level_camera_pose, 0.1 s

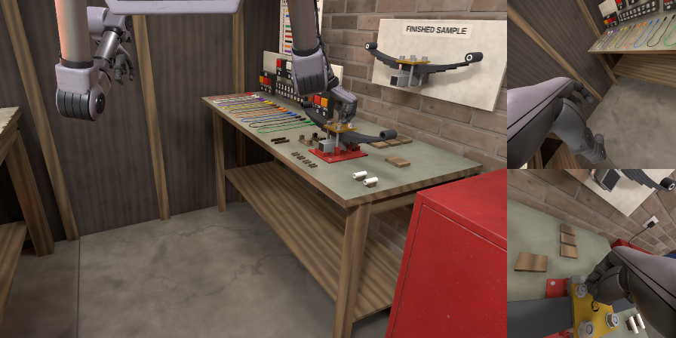R 341 368 1251, 1 100 -2, 99 -1 -17, 0, tips 14 49 120, 21 52 126, 5 46 124, -12 43 56, -28 40 51. L -448 211 1206, 0 100 0, 0 0 -100, 38, tips 15 -10 115, 24 -82 117, 5 -43 74, -11 -40 66, -27 -38 59. Base. Camera 1353, 0 41 91, 100 1 0
R585592563501600498599499483000t500500500i500500500m500500500r500500500l500500500 L388553551500600500500500400038t500500500i500500500m500500500r500500500l500500500 B500500500

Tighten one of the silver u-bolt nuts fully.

R585592563501600498599499484000t505522487i498479491m500485491l500499500 L388552552500600500500500400038
